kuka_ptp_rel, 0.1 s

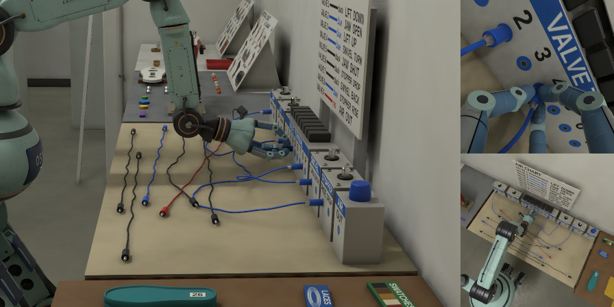R joints -6 59 105 3 -65 59, 660 63 833, 96 5 -29, 19 -86 47, 7, tips 0 -11 145, 9 5 144, -10 7 145. Torso joints 280. Base. Camera 401 -1763 1344, 7 96 -28, 100 -6 2

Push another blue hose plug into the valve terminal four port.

PTP_REL {A1 -0.07, A2 -0.23, A3 0.47, A4 0.07, A5 -0.25, A6 -0.01}
GRIP(9.3)
